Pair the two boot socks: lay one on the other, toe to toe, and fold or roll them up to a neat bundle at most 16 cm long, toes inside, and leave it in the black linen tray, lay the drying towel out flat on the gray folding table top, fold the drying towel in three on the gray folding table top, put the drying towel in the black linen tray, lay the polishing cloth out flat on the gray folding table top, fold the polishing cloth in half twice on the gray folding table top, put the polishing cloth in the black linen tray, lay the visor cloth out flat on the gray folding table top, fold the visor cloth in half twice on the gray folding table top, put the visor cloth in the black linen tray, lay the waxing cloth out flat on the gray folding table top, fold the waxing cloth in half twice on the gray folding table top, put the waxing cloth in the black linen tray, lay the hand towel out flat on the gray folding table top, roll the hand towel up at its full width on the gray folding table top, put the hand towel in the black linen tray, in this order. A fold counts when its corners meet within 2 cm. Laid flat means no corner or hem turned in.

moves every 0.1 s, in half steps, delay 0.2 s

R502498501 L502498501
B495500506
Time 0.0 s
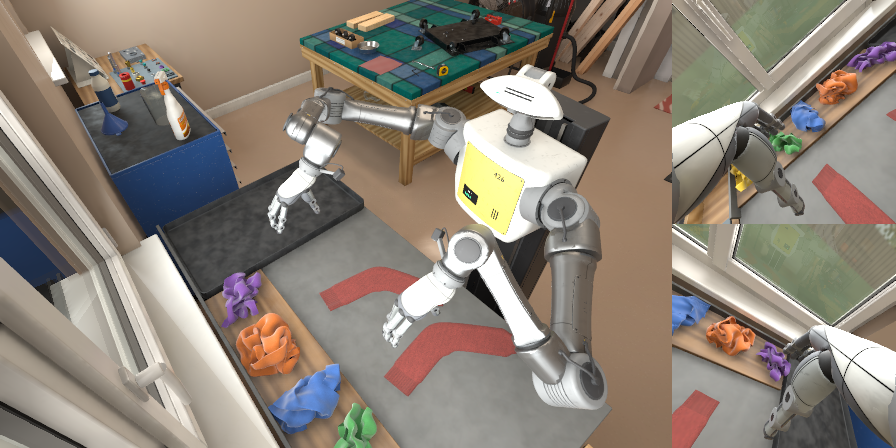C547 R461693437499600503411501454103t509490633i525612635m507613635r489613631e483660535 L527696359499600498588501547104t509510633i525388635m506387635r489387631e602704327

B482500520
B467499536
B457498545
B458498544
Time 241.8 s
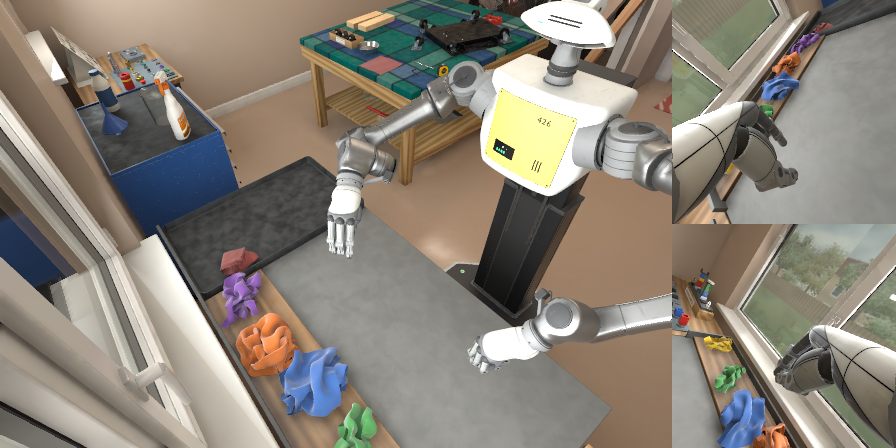C547 R493678394486590458478456413000t519553632i525560635m506551633r489555632e503687514 L572725348498600499600502502023t514477634i517421636m507453580r489456572e664621334

R477556523516506494500t502519490
R479556522515506496500t502519491
R481552521515506496500t502519491
R484540516512504496500t502519491
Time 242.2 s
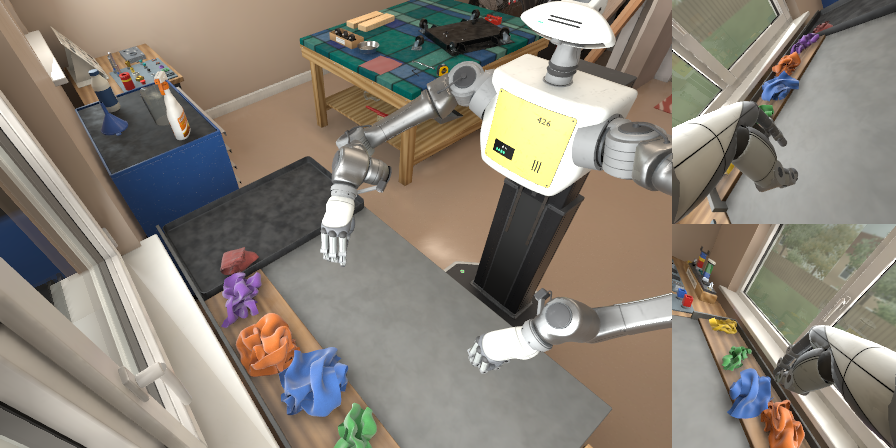C547 R489690399488594469472467410000t519554632i526561635m506551633r489555632e503689517 L572725348498600499600502502023t514477634i517421636m507453580r489456572e664621334

R489526512508504499500t502519490
R494514508t502519490m500497499
Rt502519490
Rt501518491
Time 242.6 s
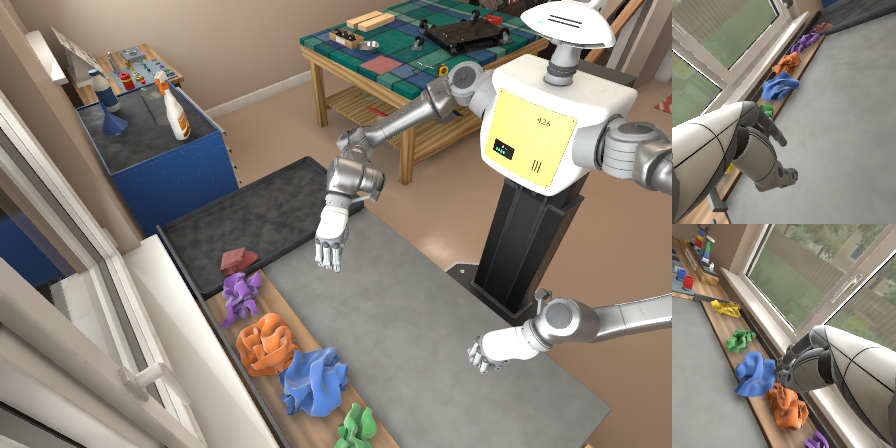C547 R485700402490597478468476408000t519554632i526561635m506551633r489555632e504690518 L572725348498600499600502502023t514477634i517421636m507453580r489456572e664621334

Rt501518491
Rt501518490
Rt502518490i497485494
R499500504501500498500t503524486i496481492m499496497
R494510508504500498500t503527484i495479491m499495497
R488522514507502497500t503527484
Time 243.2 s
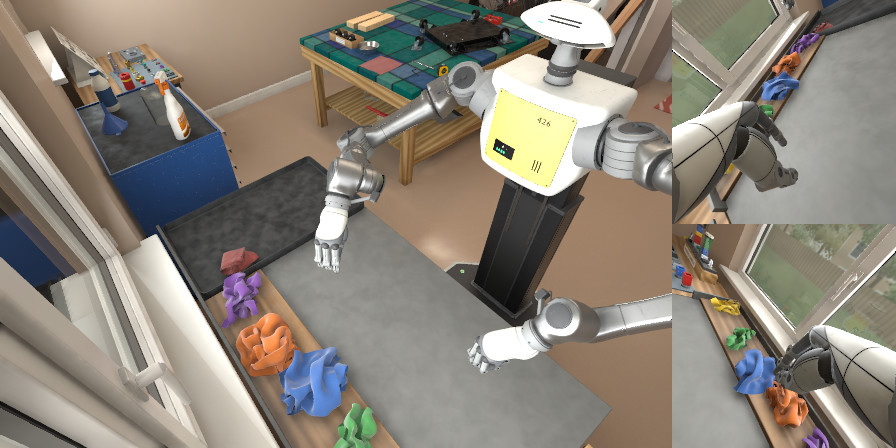C547 R485701402490597478468476408000t519554632i526561635m506550633r489555632e504690519 L572725348498600499600502502023t514477634i517421636m507453580r489456572e664621334

R482536522508504496500t503526484
R477546525511506495500t503525484i494479490
R476550527513506495500t503525485
R476550527513506495500t502525485
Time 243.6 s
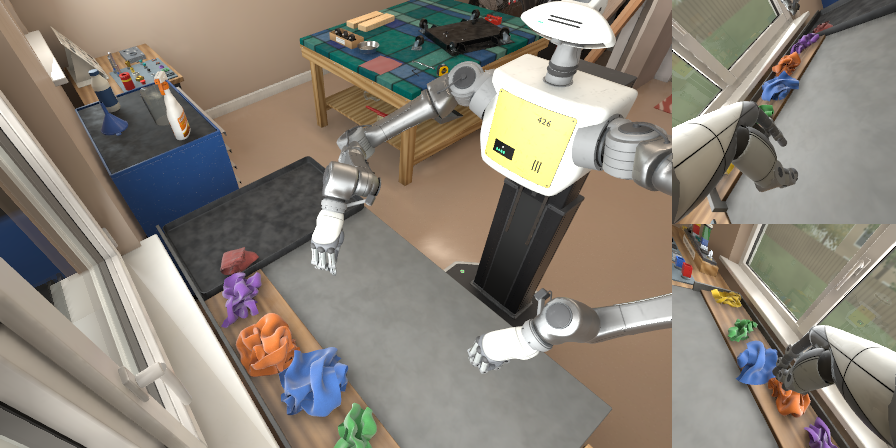C547 R482706405492598484466482408000t520557631i527561636m505546631r489555632e504690520 L572725348498600499600502502023t514477634i517421636m507453580r489456572e664621334

R474550526513506495500t502524485
R476548524512506496500t502524485
R482538519510506497500t502524485
R488526514507504497500t502524485
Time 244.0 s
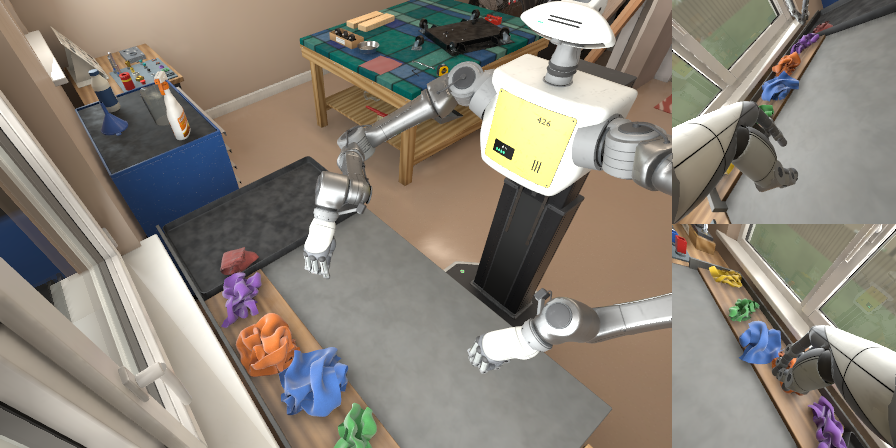C547 R476718411495600494461493408000t520558630i528560635m505546630r489555632e504691521 L572725348498600499600502502023t514477634i517421636m507453580r489456572e664621334

R494512508t502524485
Rt502524485
Rt502524485
Rt502524485
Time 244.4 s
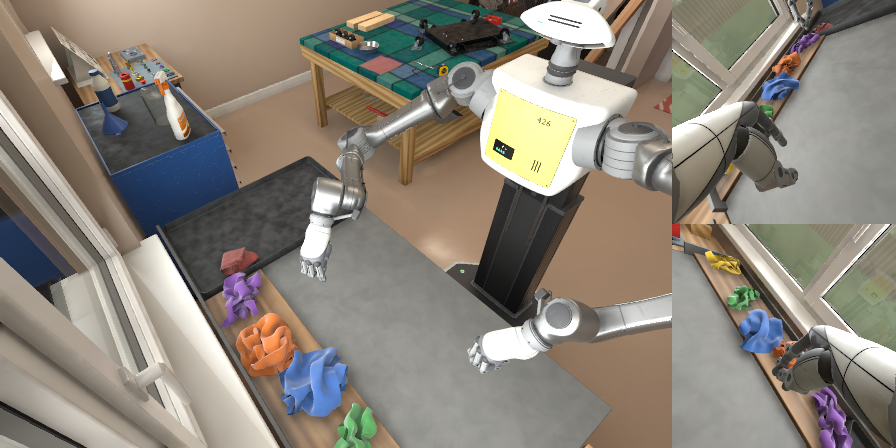C547 R474723413496600498459497409000t520558630i528560635m505546630r489555632e504691522 L572725348498600499600502502023t514477634i517421636m507453580r489456572e664621334

Rt502524485
Rt502524485
R503498500499498502500t502522487i493481491m501500500r500501500
R509504494501494506500t499505496i495492496m501510503r500509501
R514512488502490511500t495480503i500509500m501521505r500515501
R518520478503484517500t494463504i502517500m502533506r500519500
R522524472502480521500t494466504i501517500m501527504r500519499
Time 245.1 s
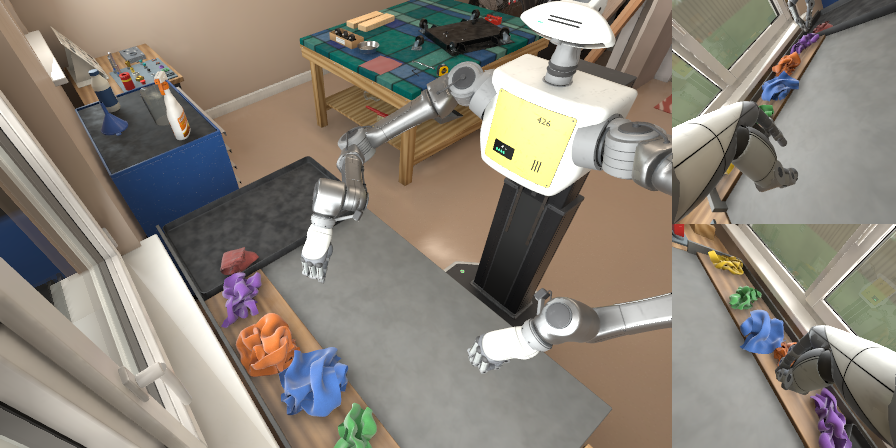C547 R475724412494600499462496408000t520557630i524564636m506549631r489560632e505692521 L572725348498600499600502502023t514477634i517421636m507453580r489456572e664621334

R524526473501480523500t496478501i499512500m500515500
R524528473501480523500m499505499
R524530473504480522500
R521530473504478522500
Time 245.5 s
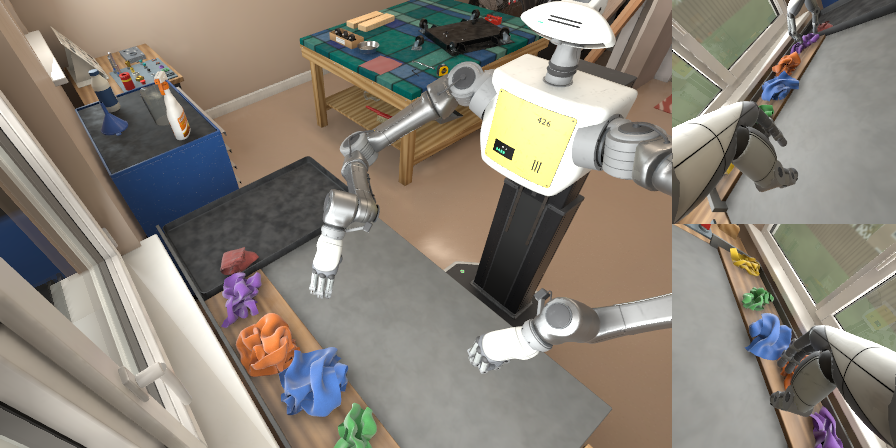C547 R479729406479598498476493403042t514522634i525581636m507579635r489581631e506694518 L572725348498600499600502502023t514477634i517421636m507453580r489456572e664621334

R518530474501478523500
R516530477501480523500
R517530475502480521500
R517530475502478521500
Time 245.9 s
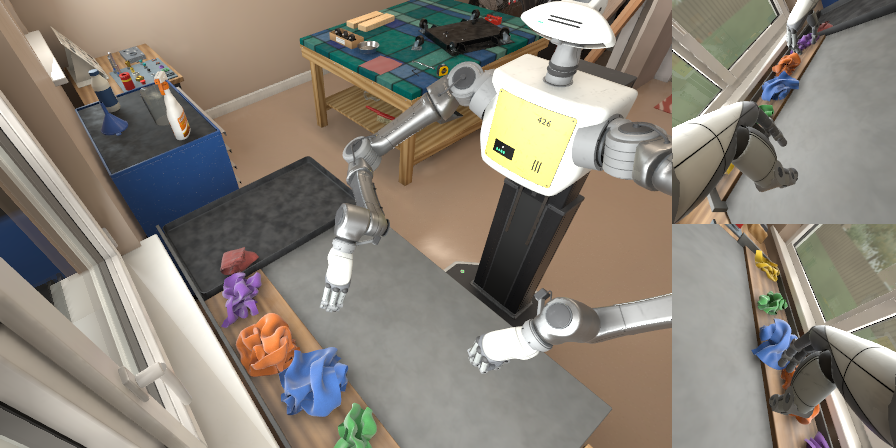C547 R482736400463593496492493401045t514520634i525581636m507581635r489582631e508697514 L572725348498600499600502502023t514477634i517421636m507453580r489456572e664621334

R515530479501478523500
R515532479501478523500
R512534479503480524500
R509534480503480524500
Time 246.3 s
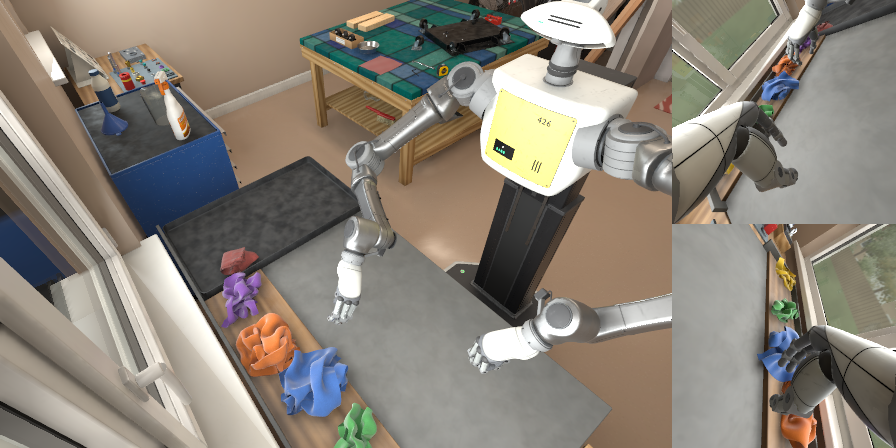C547 R484742394450586490509494401045t514520634i525581636m507581635r489582631e511700511 L572725348498600499600502502023t514477634i517421636m507453580r489456572e664621334

R509534480502478521500
R508534479501478520500
R506534477498480516500
R503536475498480510500
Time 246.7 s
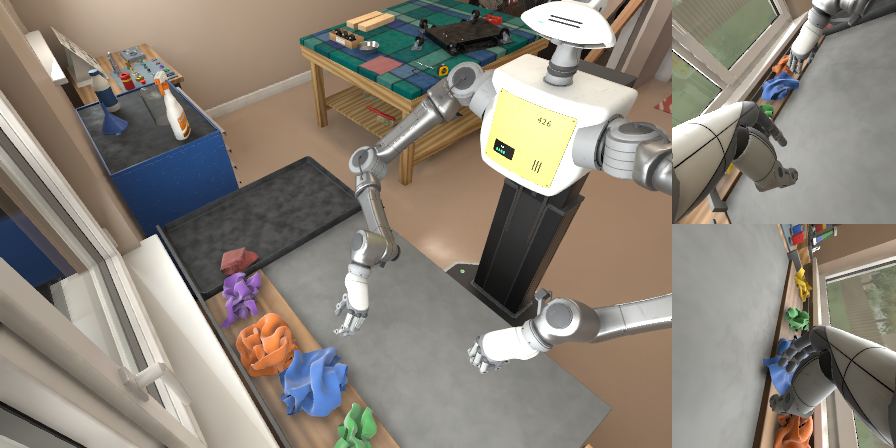C547 R485749389438577484525499403045t514520634i525581636m507581635r489582631e513702508 L572725348498600499600502502023t514477634i517421636m507453580r489456572e664621334

R497536476496480509500
R494532477494482508500
R491526481497486505500
R486516485498492503500
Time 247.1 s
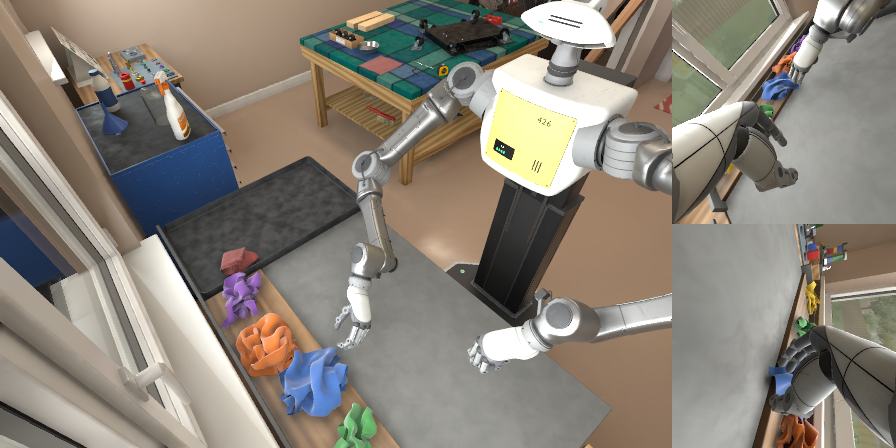C547 R485757383435571473539500408045t514520634i525581636m507581635r489582631e515704504 L572725348498600499600502502023t514477634i517421636m507453580r489456572e664621334

R486510485499496502500
R486508485
R482506487
R482502487
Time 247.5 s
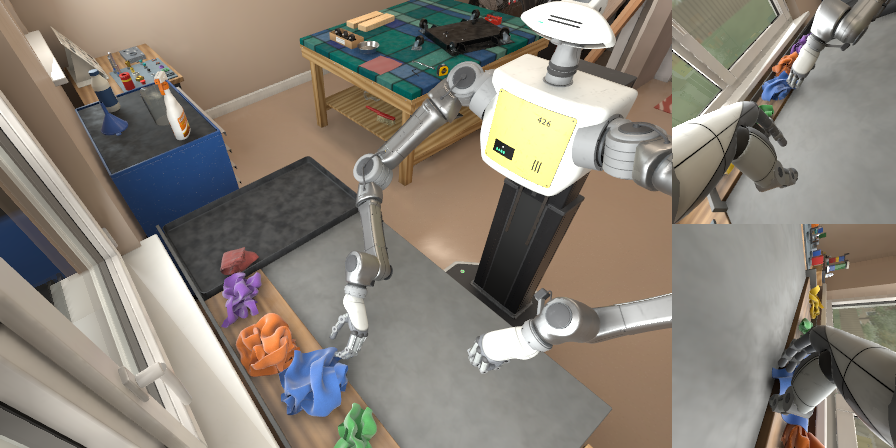C547 R482761378435569469544500410045t514520634i525581636m507581635r489582631e516704500 L572725348498600499600502502023t514477634i517421636m507453580r489456572e664621334

R485498490
R491498496
R494498501
R499498502
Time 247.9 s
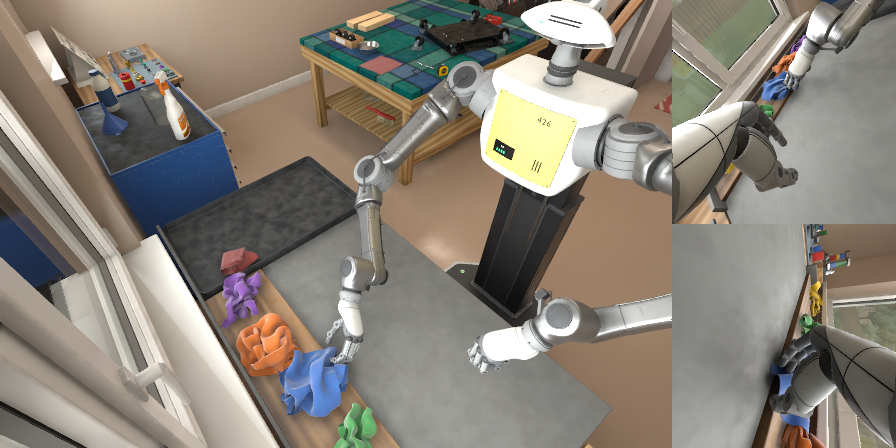C547 R479762375435569469544500410045t514520634i525581636m507581635r489582631e517702495 L572725348498600499600502502023t514477634i517421636m507453580r489456572e664621334

Rm500501500
hold
Ri500499500
Rt501504500i500495499m500496500r500496500
Rt501505500i500494499r500495500
Ri500495500m500496500r500495500
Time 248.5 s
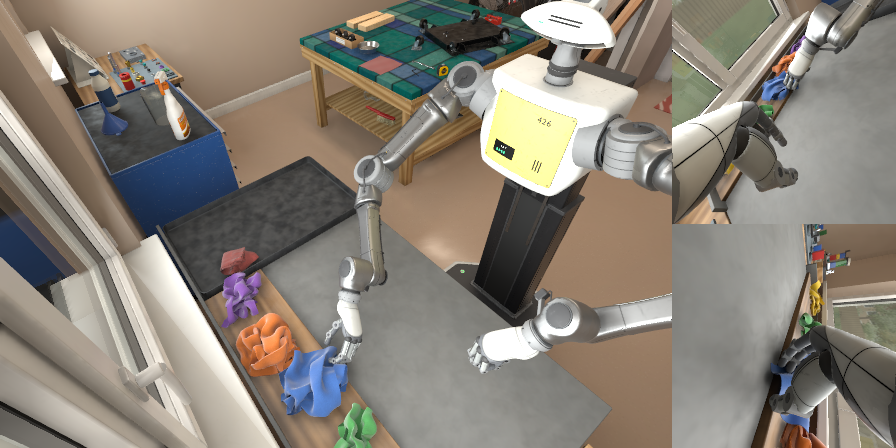C547 R479762375435569469544500410045t514520634i525581636m507581635r489582631e517702495 L572725348498600499600502502023t514477634i517421636m507453580r489456572e664621334

Rt501504500i500497500m500496500r500495500
Ri500497500m500496500r500495500
Rt500503500i500496500m500496500r500495500
Rt501503500m500496500r500495500
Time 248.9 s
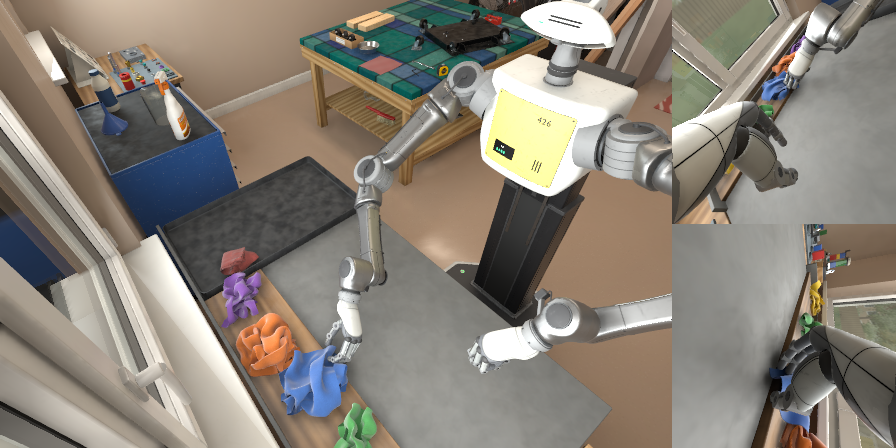C547 R478762375435569469544500410034t514525634i525575635m507576635r489576631e517702495 L572725348498600499600502502023t514477634i517421636m507453580r489456572e664621334

Rt501503500i500496500m500496500r500495500
Rt501504500i500496500m500496500r500495500
Ri500496500m500496500r500495500
Rt501503500i500496500m500496500r500495500
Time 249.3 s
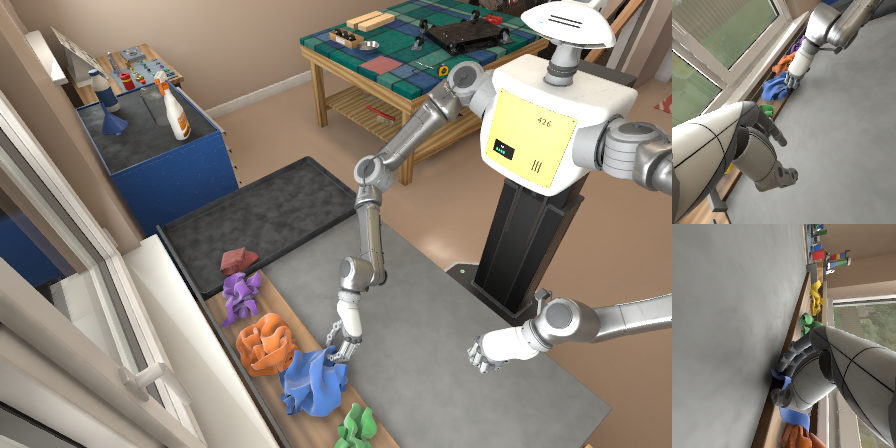C547 R478762375435569469544500410026t515528634i525571635m507571635r489570631e517702495 L572725348498600499600502502023t514477634i517421636m507453580r489456572e664621334

Rt501503500i500496500m500496500r500495500
Rt501504500i500496500m500496500r500495500
Ri500496500m500496500r500495500
Rt501504500i500496500m500496500r500495500
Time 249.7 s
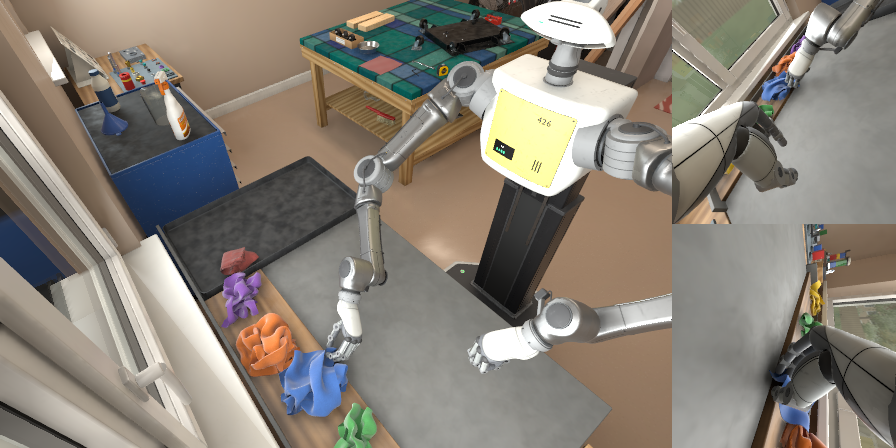C547 R478762375435569469544500410017t516532634i525566635m506566635r489564631e517702495 L572725348498600499600502502023t514477634i517421636m507453580r489456572e664621334

Ri500496500m500496500r500495500
Rt501504500i500495500m500495500r500494500
Ri500495500m500495500r500494500
Rt501504500i500495500m500495500
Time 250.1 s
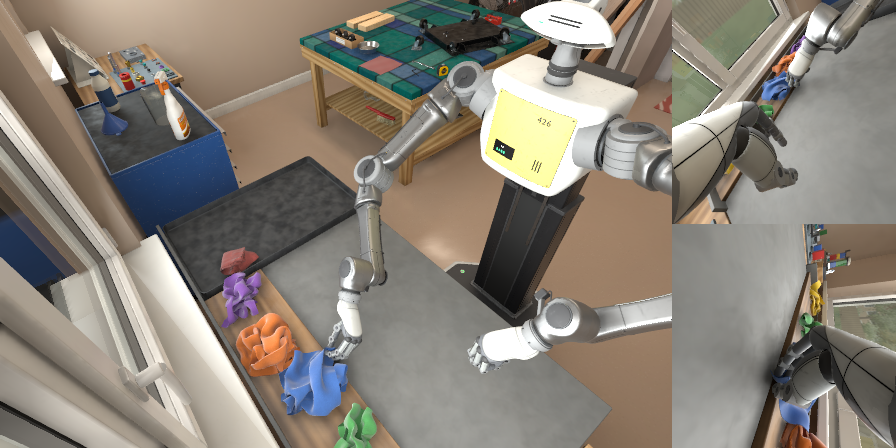C547 R478762375435569469544500410008t516536634i525561635m506561635r489558632e517702495 L572725348498600499600502502023t514477634i517421636m507453580r489456572e664621334

Ri500495500m500495500
Rt501504500i500495499m500495500
Rt501504500i500495499
Rt501506500
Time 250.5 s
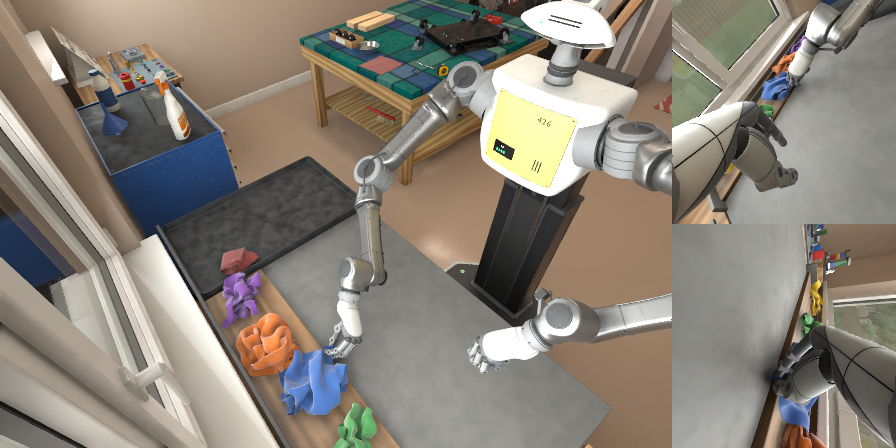C547 R478762375435569469544500410000t517540634i525556636m507555636r489552632e517702495 L572725348498600499600502502023t514477634i517421636m507453580r489456572e664621334

Rt501505499i499497499
Rt501510497i498494498m499495498
Rt502513496i497492497m499493497
Rt501513496
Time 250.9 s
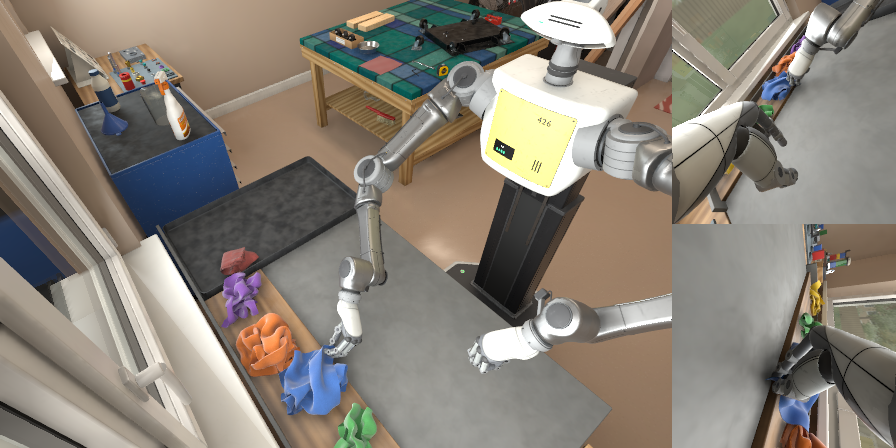C547 R478762375435569469544500410000t517540635i526554636m507554637r489552632e517702495 L572725348498600499600502502023t514477634i517421636m507453580r489456572e664621334

Rt501513496i498492497
Rt501513496
Rt502517494i498490496m500493496
Rt503524490i496486494m500491495
Rt503526490
Rt503525490
Rt503525490i496486494
Rt503525490
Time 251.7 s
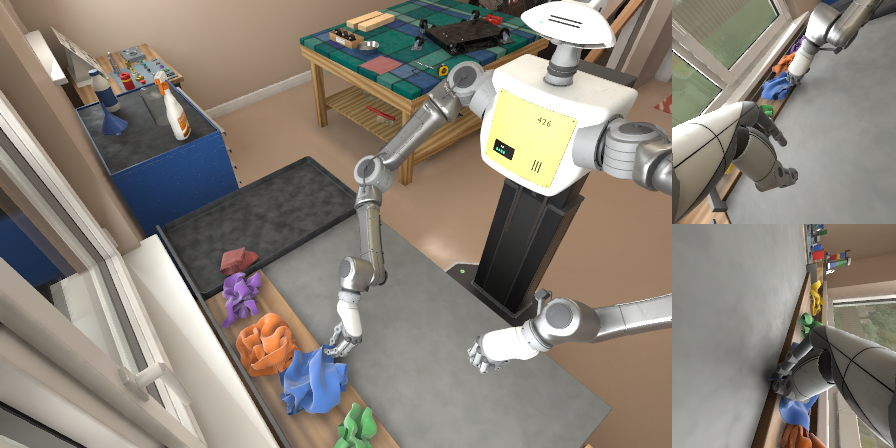C547 R478762375435569469544500410000t517540635i525553635m508553636r489552632e517702495 L572725348498600499600502502023t514477634i517421636m507453580r489456572e664621334

Rt503525490
Rt503526490
R500496503t503526490
R502490504500502500500t503526490
R504480505500502497500t503526490
R505470506501504496500t503526490
R505462506502506494500t503526490
